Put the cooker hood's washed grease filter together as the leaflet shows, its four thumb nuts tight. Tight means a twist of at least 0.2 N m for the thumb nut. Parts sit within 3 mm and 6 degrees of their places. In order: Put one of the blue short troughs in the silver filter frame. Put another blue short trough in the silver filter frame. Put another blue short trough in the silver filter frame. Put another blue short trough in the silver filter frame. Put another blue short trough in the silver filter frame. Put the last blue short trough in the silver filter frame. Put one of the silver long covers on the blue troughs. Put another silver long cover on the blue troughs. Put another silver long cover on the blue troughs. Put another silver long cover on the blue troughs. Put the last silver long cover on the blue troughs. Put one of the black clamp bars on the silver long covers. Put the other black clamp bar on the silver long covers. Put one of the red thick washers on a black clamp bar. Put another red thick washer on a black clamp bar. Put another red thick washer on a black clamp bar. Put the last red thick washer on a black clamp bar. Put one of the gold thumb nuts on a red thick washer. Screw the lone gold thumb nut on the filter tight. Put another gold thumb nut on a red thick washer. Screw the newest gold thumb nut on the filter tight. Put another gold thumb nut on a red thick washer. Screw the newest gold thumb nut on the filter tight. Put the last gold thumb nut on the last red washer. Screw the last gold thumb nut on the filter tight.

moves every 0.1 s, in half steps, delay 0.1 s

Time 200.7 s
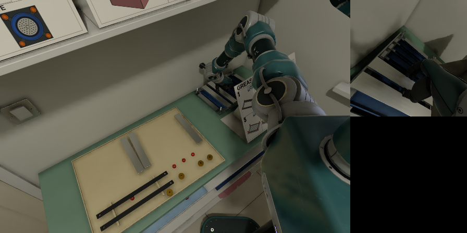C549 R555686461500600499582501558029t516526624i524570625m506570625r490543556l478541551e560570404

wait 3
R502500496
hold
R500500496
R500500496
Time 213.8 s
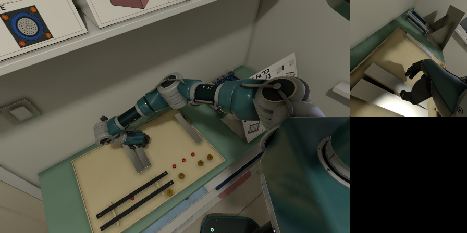C549 R443685369501600500586499552039t515520624i523574626m506574626r490540566l479539560e494603371

R502508498500500502500
R502508498
R502508498
R502508496
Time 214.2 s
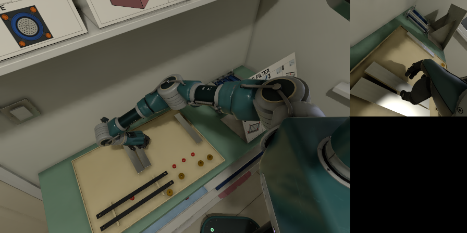C549 R443687369500600500586500552039t515520624i523574626m506574626r490540566l479539560e493604370

R504508496
R504508498
R502506498
R502502498
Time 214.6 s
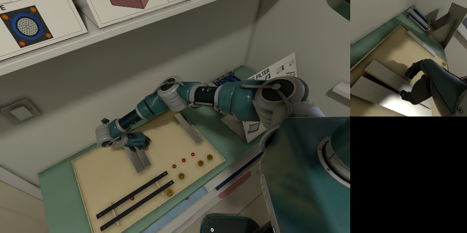C549 R443689369500600500586500551039t515520624i523574626m506574626r490540566l479539560e493605369

hold
R502498498
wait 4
Rt500499501
R504498498
R508498500
R510498502
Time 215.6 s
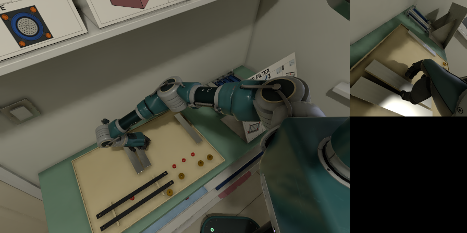C549 R443689369500600500586500552040t515519625i523574626m506574626r490540566l479539560e493605369

R510500502
R510500502
R512498504t500501500
R510498504t500502499
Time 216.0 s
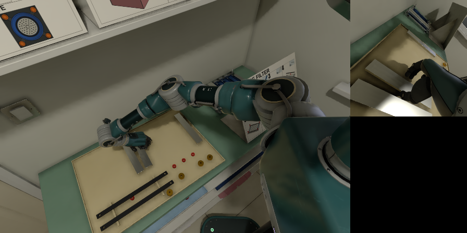C549 R444689369500600500586500552041t515518625i523574626m506574626r490540566l479539560e494605370

R508498504
R506500502
Rt500499500
R504498498t500499500
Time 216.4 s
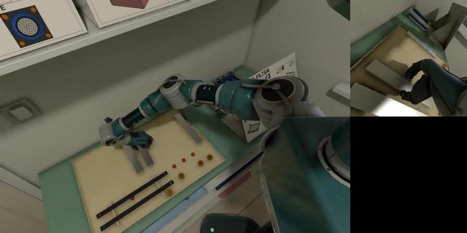C549 R446689371500600500586500552039t515520624i523574626m506574626r490540566l479539560e495604372

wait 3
Rt500501500
hold
hold
R500500498
R496500498
R496502496
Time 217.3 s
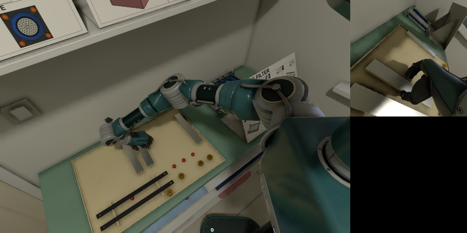C549 R446690371500600500586500552039t515519624i523574626m506574626r490540566l479539560e495605372

R498504496
R502504498
hold
hold
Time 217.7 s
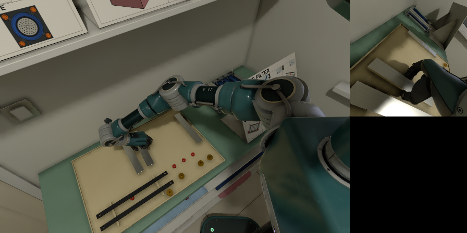C549 R445691370500600500586500552039t515520624i523574626m506574626r490540566l479539560e495605370

hold
Rt500503500i500496500m500497500
Rt500505500i500494500m500494500
Ri500494500
Rt500504500i500494500m500494500
